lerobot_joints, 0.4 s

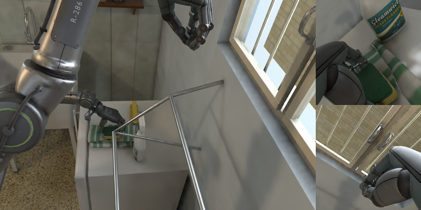R joints 139 13 20 10 -103 20, 668 4 920, 28 0 -96, 96 0 28, 0, tips 18 54 146, 27 61 150, 5 59 148, -15 61 145, -33 63 130. L joints -3 56 107 52 -57 6, 530 538 40, 5 -1 -100, -99 14 -5, 81, tips 18 -6 148, 25 -106 149, 5 -105 150, -15 -100 145, -33 -102 130. Torso joints 807. Camera 502 -491 1190, 18 72 -67, 98 -15 11
{"right_j1.pos": 138.6, "right_j2.pos": 13.2, "right_j3.pos": 19.6, "right_j4.pos": 10.0, "right_j5.pos": -102.8, "right_j6.pos": 20.3, "right_grip.pos": 0, "right_thumb_x.pos": 17.6, "right_thumb_y.pos": 53.8, "right_thumb_z.pos": 146.1, "right_index_x.pos": 26.8, "right_index_y.pos": 61.5, "right_index_z.pos": 149.6, "right_middle_x.pos": 4.9, "right_middle_y.pos": 58.8, "right_middle_z.pos": 148.1, "right_ring_x.pos": -14.6, "right_ring_y.pos": 61.3, "right_ring_z.pos": 144.8, "right_little_x.pos": -33.0, "right_little_y.pos": 63.2, "right_little_z.pos": 130.3, "left_j1.pos": -3.1, "left_j2.pos": 55.9, "left_j3.pos": 107.3, "left_j4.pos": 52.2, "left_j5.pos": -56.8, "left_j6.pos": 6.3, "left_grip.pos": 71, "left_thumb_x.pos": 17.8, "left_thumb_y.pos": -6.4, "left_thumb_z.pos": 148.3, "left_index_x.pos": 25.4, "left_index_y.pos": -105.8, "left_index_z.pos": 149.3, "left_middle_x.pos": 4.7, "left_middle_y.pos": -104.5, "left_middle_z.pos": 149.7, "left_ring_x.pos": -14.7, "left_ring_y.pos": -100.4, "left_ring_z.pos": 145.4, "left_little_x.pos": -33.0, "left_little_y.pos": -102.1, "left_little_z.pos": 130.0, "t1.pos": 806.7}

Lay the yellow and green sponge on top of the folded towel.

{"right_j1.pos": 138.6, "right_j2.pos": 13.2, "right_j3.pos": 19.5, "right_j4.pos": 10.0, "right_j5.pos": -102.8, "right_j6.pos": 20.2, "right_grip.pos": 0, "right_thumb_x.pos": 20.9, "right_thumb_y.pos": 77.2, "right_thumb_z.pos": 134.7, "right_index_x.pos": 23.2, "right_index_y.pos": 44.9, "right_index_z.pos": 141.7, "right_middle_x.pos": 5.2, "right_middle_y.pos": 53.3, "right_middle_z.pos": 145.2, "right_ring_x.pos": -14.6, "right_ring_y.pos": 61.3, "right_ring_z.pos": 144.8, "right_little_x.pos": -33.0, "right_little_y.pos": 63.2, "right_little_z.pos": 130.3, "left_j1.pos": -3.1, "left_j2.pos": 55.8, "left_j3.pos": 107.3, "left_j4.pos": 52.2, "left_j5.pos": -56.9, "left_j6.pos": 6.2, "left_grip.pos": 100, "left_thumb_x.pos": 17.7, "left_thumb_y.pos": 14.4, "left_thumb_z.pos": 145.8, "left_index_x.pos": 25.4, "left_index_y.pos": -123.8, "left_index_z.pos": 148.3, "left_middle_x.pos": 4.7, "left_middle_y.pos": -124.5, "left_middle_z.pos": 148.7, "left_ring_x.pos": -14.7, "left_ring_y.pos": -124.4, "left_ring_z.pos": 144.4, "left_little_x.pos": -33.0, "left_little_y.pos": -123.1, "left_little_z.pos": 122.0, "t1.pos": 806.6}
